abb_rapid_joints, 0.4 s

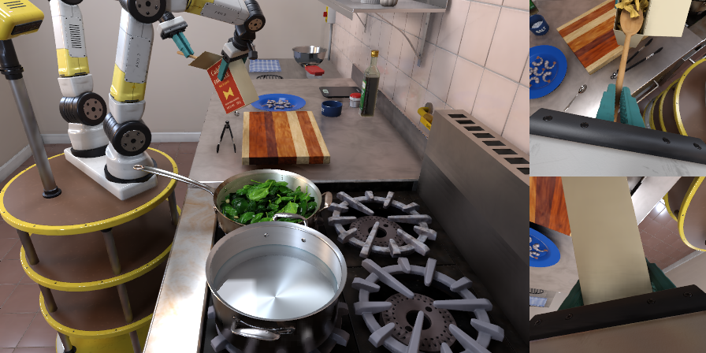R joints 14 5 -1 100 27 77 69, 516 -160 258, 10 57 -82, -100 4 -9, 70. L joints 12 3 7 100 31 75 -109, 520 85 297, 13 -62 -77, -98 4 -19, 11. Camera -427 -1225 624, 63 59 -50, 68 -73 0
T_ROB_R: MoveAbsJ [13.5,5.2,-0.5,99.6,27.2,77.4,69.4], vmax, fine, tool0;
T_ROB_R: g_MoveTo 69.8;
T_ROB_L: MoveAbsJ [11.9,2.8,6.8,99.6,31.1,74.5,-109.2], vmax, fine, tool0;
T_ROB_L: g_MoveTo 10.8;

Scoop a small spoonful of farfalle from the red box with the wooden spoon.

T_ROB_R: MoveAbsJ [15.6,6.2,-1.3,101.5,33.5,78.2,64.4], vmax, fine, tool0;
T_ROB_R: g_MoveTo 64.5;
T_ROB_L: MoveAbsJ [14.3,4.9,5.3,98.2,34.5,78.6,-113.1], vmax, fine, tool0;
T_ROB_L: g_MoveTo 0.0;
